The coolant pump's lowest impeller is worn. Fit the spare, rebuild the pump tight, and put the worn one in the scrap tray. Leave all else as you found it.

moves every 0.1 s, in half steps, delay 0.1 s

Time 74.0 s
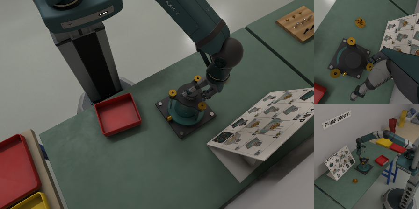C563 R535658335441580491579560512070t515488623i516602625m506543575e477564380

R521498494500618500500
R516500492500618500500
R511500489500618500500
R507498489500620500500
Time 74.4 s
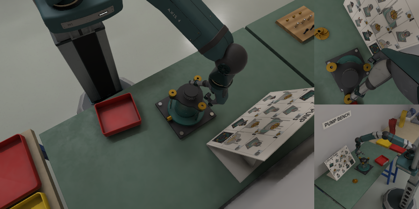C563 R541658337455579540559561447070t515488623i516602625m506543575e477568377

R501498491499620498500
R498500494499618498500
R497500497500618500500
R496500501500618500500
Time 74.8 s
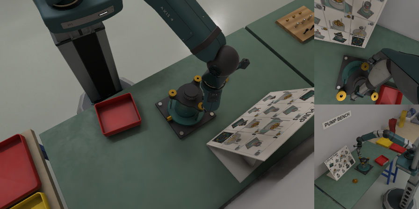C563 R543658336503580560496560420070t515488623i516602625m506543575e474563377

R500502506500618500500
R505502509500620500500
R510506509500620500500
R515508507500618500500
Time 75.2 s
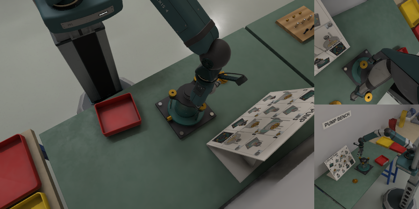C563 R545658336549580536436560453070t515488623i516602625m506543575e473558380

R521510499500618500500
R524512489501610502500
R521510481500570500500i500504499
R513506478500518500500
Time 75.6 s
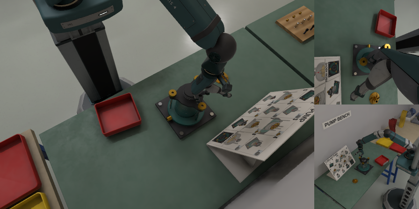C563 R549660334558580487422560518070t515488623i515603625m506543575e476561382

R503502490500454500500i501502499
R498502505499404498500
R493502511499382498500i504497502
R492502512499378498500i505495503
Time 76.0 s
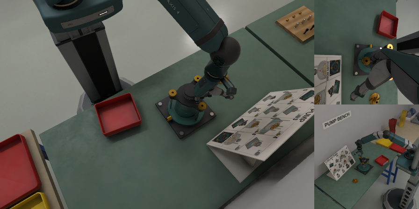C563 R551661334559580501420559500074t515488623i512610621m506543575e477563381

R489500511499378498500i506493504
R486498509499378498500i506491504
R486498509499378498500i505490504
R486500509499376498500i504489504
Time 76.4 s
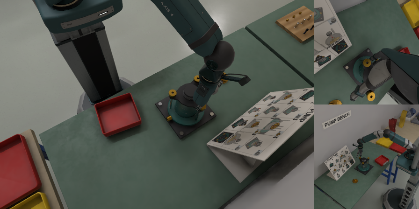C563 R547661338537580547449560439075t515488623i515611621m506543575e475562379

R484500508499376498500i503488504
R481500507499378498500i501488504
R478500504500380500500i500488504
R476500498500378500500i498489504
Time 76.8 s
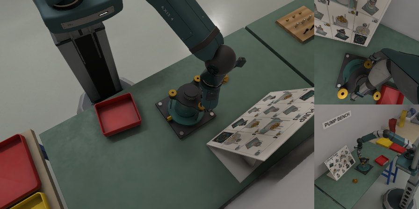C563 R542661339488580559517560422073t515488623i520608623m506543575e475563378

R476500494501378502500i497489503
R475500490501380502500i496490502
R475500486501380502500i495491502
R477500479501380502500
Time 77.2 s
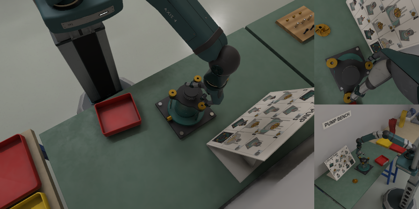C563 R537661337447580527572560464071t515488623i520605624m506543575e476566378

R480500471501380502500i495492501
R484500470501388502500
R481498488500430500500
R478494509500474500500i495491502
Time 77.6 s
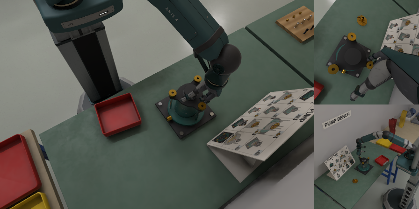C563 R533661331444580476573560531071t515488623i520605624m506543575e476566378

R485478510i495492502
R498466505i498500500
R501466502i500507499
R501470502i501510498
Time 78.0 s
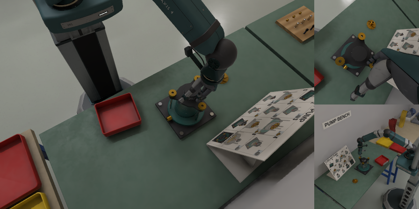C563 R530657332448580470569560539066t515488623i514595626m506543575e474560380

R498482501
R500494500i501503499
hold
hold
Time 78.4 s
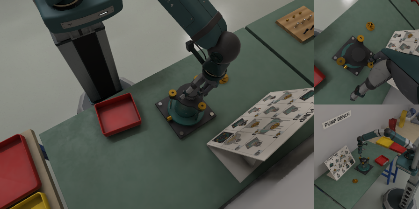C563 R530653332448580470569560539071t515488623i515604624m506543575e473558380

hold
Ri501503499m500500504
Ri504504499m499505522
Ri507504499m499527543
Ri507503499m500552545
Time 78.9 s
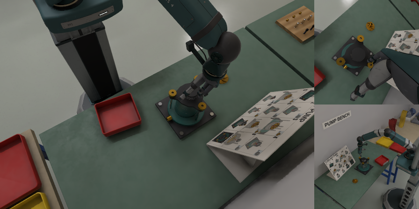C563 R531653332447580470569560540070t515488623i517603625m505543581e474559380

Rm501556529
Rm501540509
Rm501519500
hold
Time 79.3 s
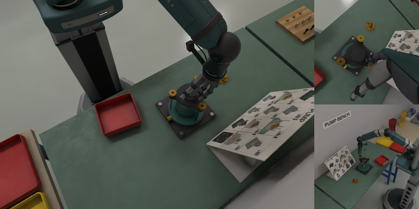C563 R531653332447580470569560540096t515488623i523602626m506599626e474559380

R500500500499504498500t500505502i501497500m500495500
R504500499495518493500t500511502i501491500m500489500
R509502496493534488500t500511501m500489499
R514506497490556478500t500512500m500489499
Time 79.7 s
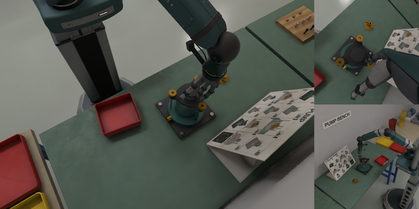C563 R531653332448580472573559535092t515491624i524597627m506600626e473558381

R518508495488576468500i500494499m500488500
R519506495491588459500i500490500m500488501
R519508495494594451500t500503498i500489499m500488500
R518512495498596445500t500509500i500490500m500490500
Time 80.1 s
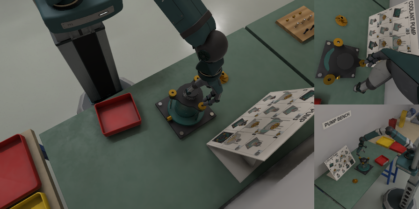C563 R535655332457590492590542487067t515504625i524588626m506585625e469552382

R516516496505592440500t500512500i500495500m500495500
R514524497509586439500t500512500i500495500m500496500
R512532498511574440500t500503500m500497500
R506542500510546460500t501519497i499487498m500488497
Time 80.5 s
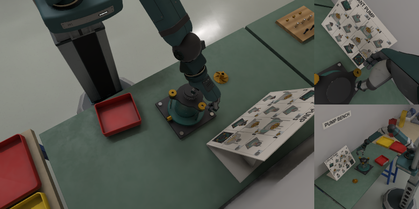C563 R540659331500599512571508430048t515514625i524578626m506577625e465546383

R503546501504520481500t500505499i500497499m500497499
R502538499t501523495i499489498m500491497
R500526500t499493501i500505501m500506502
R500512500500500500500
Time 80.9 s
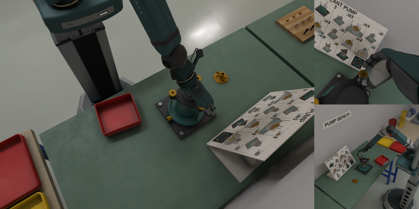C563 R542667331522597514554500416029t516526623i523570624m506569624e467550381

R499506498t499489502m500508502
Rt500495500m500503500
Rt500498500
hold
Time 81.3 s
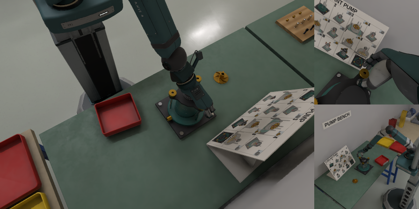C563 R542669331522597514554500416042t515518624i523574625m506575625e468551381

R500500500
Rt500512500i500489500m500489500
hold
Rt500508500i500492500m500492500
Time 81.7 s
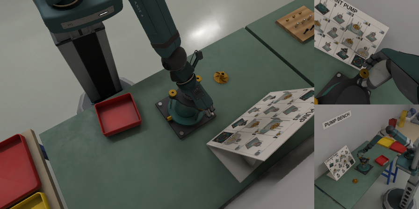C563 R542669331522597514554500416032t515523624i524570626m506570625e468551381

R500500500t500503499i500500499m500500499
Rt501508497i500499498m500498498
Rt501514495i499496498m500495497
Rt501513496i499495499m500495498
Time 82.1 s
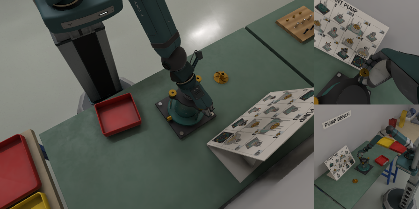C563 R542669332522597514554500416025t515527624i524566624m506567624e468551381

Rt501513497i499494499m500494498
hold
hold
R502498499498492505500
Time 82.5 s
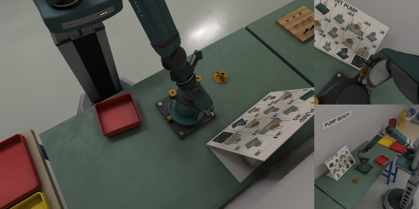C563 R542669332522597514554500416023t516528624i523565625m506566624e468551381

R503496501492480512500
R503496501487472516500
R503496501485470516500
R503498501485468516500
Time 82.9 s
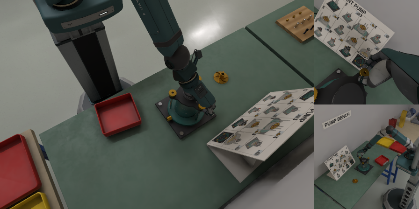C563 R542668332511599509566500425023t516528624i523565625m506566624e468551381

R503496501483468517500t500510497i500496499m500496499
R503494501487476511500t499512497i500495499
R501492502493488505500t499513497m500495499
R500488500t499514496i499494498m500494498
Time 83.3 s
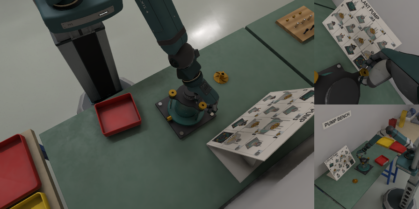C563 R542668332500600500580500440023t516528624i524565625m507567625e469551382

R499484498i499493499m499493498
R499480498
R500478500
R498480501
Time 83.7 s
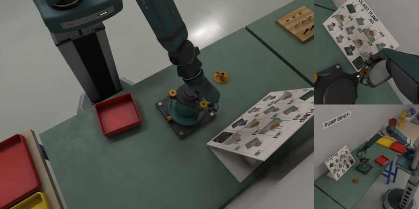C563 R542664332500600500580500440023t514528624i524565625m506567625e468549383

R498484501
R500488500t502514497i499493498
hold
hold
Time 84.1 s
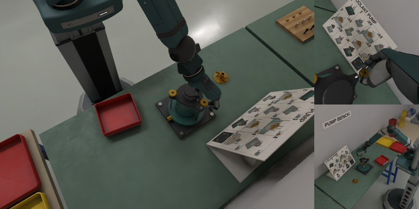C563 R542661332500600500580500440023t515528624i524565625m506567625e466547384

hold
R481496496502506499500
R461494493505514496500
R437496487506522493500
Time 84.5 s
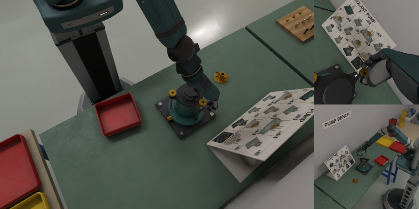C563 R540661331501600501578500438023t515528624i524565625m506566625e465546384

R421500483507528491500
R418504480507528491500
R423506482508528493500
R427508483508526493500
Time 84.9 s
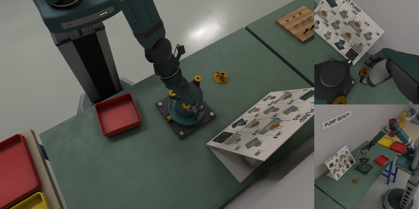C563 R524661328508600505565499424023t515528624i524565625m506566625e459541383

R428512485506526493500
R439534487506522493500
R451562489504518494500
R457580488502516495500
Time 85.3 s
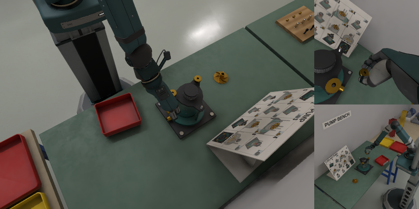C563 R511666326515599508550500413022t515528624i524565625m506566625e454540380

R460588490503514497500
R466594494503512497500
R474598495501510497500
R484596497
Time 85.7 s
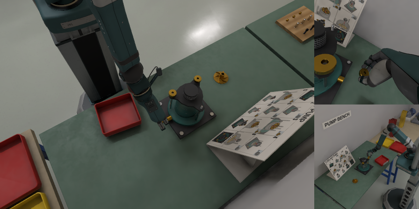C563 R504686324519598509541500409022t515528624i524565625m506566625e458551370

R493588498
R496568500
R496548501
R498530501
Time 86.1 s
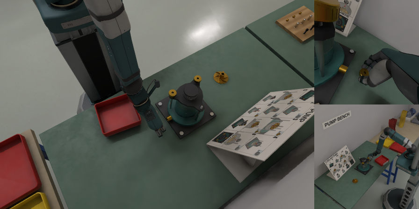C563 R502703324519598509540500408022t515528624i524565625m506566625e462566363

R500522500t502514496i498492497m501493498
R500512500
hold
hold
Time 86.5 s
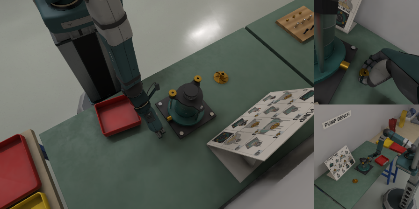C563 R502707324519598508540500408023t515528624i524565625m507566625e464571361

Rt501507498i499496499m500497499
Rt499500500i500500501m499500500
Rt500498500i500502500m500502500
Rt500496500i500504500m500504500
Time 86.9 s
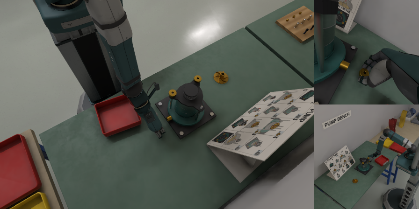C563 R502707324519598508540500408025t515527624i524566626m506567625e464571361

R499500498t500491500i500509500m500509500
Ri500509500
R500500500t500495500i500505500m500505500
Rm500501500
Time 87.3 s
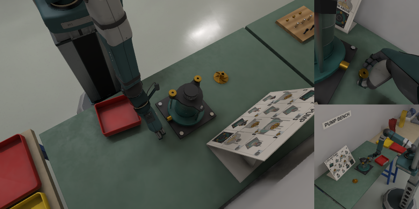C563 R502707324519598508540500408041t515519625i524574625m506575625e463571361

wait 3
R500498500
R500488500
R500470500
R501450502
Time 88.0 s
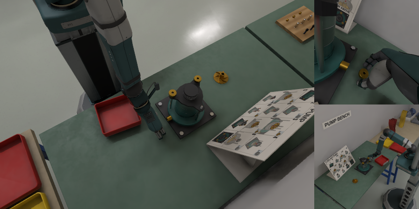C563 R502706324519598508540500408042t515518624i524575625m506575625e463570362

R501434502
R506418504502500499500
R510404509
R516400515500496500500
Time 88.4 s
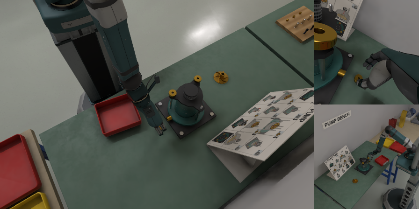C563 R503692324520598509540500408042t515518624i524575625m506575625e460558366

R524400523500494500500
R533408530500492500500
R545416539502488499500
R554430552502486499500
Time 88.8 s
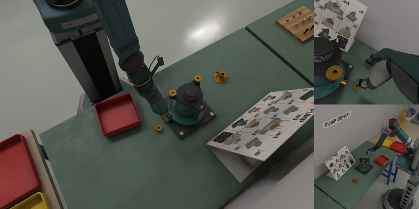C563 R507671329520598509543500410042t515518624i524575625m506575625e455542378

R563450566501484497500
R573468573501482497500
R578482575501480497500
R575490574502482499500
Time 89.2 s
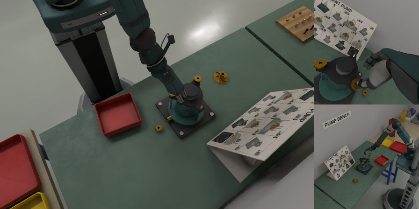C563 R520660342520597512554500416042t515518624i524575625m506575625e455535388

R571496569504484499500
R565506563503486497500
R558516557501486497500
R542528544501490497500
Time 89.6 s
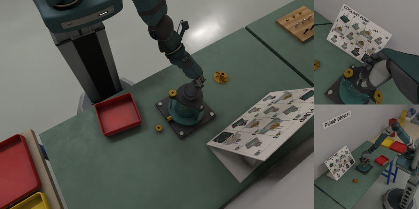C563 R535659356519597516564500423042t515518624i524575625m506575625e461536394

R522538524
R507538508
R503530501
R499518503
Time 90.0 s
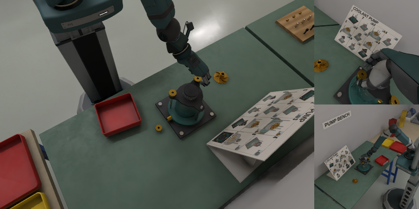C563 R540666362519597517567500426042t515518624i524575625m506575625e467542394

R499508503
hold
hold
Rt500507500i500494500m500494500
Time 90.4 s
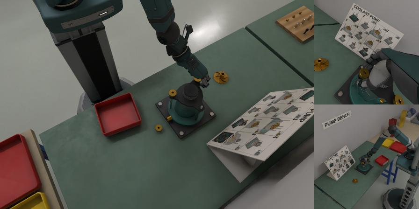C563 R540668362519597517567500426042t515518624i524575625m506575625e468543393

Rt500513500i500488500m500488500
Rm500488500
Rt500504499i500498499m500498499
Rt501509497i500498499m500497498
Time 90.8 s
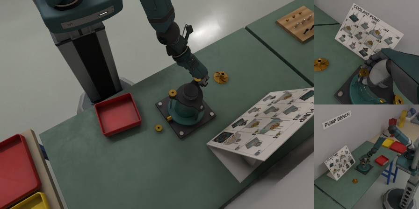C563 R540668362519597517567500426025t515526625i524566626m506567626e468543393

Rt501515495i499496498m500495497
Ri499494499
R501500497i499493499m500493498
hold
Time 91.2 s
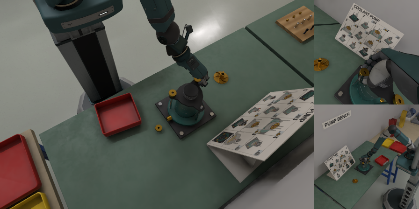C563 R540669362519597518567500426023t516529624i524566625m507567625e468543393

hold
R502500499498498501500t501514496i499495498
R502498499492486507500
R503496501486474514500
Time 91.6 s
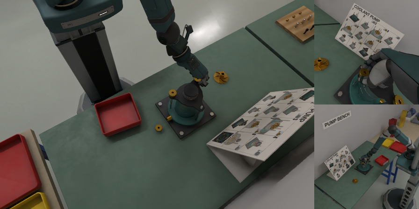C563 R540669362518597517569500427023t516528624i524565625m507566625e468543393

R503496501482470515500
R503496501482468515500
R503496501482468513500
R503494501483470511500
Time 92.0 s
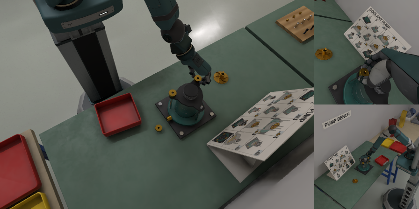C563 R540668362504600506583500445023t516528624i524566625m507567625e469543394

R502492499489482506500
R502490499
R499486498
R499482498t499514497
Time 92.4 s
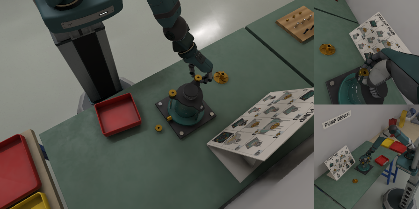C563 R541667362500600500589500454023t516528624i524566625m507566625e468542395

R499478498
R498478501
R498482501
R500486500
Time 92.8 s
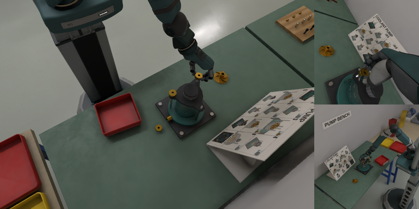C563 R540662362500600500589500454023t515528624i524566625m507567625e466540396

R500492500
hold
hold
R482500505502504499500
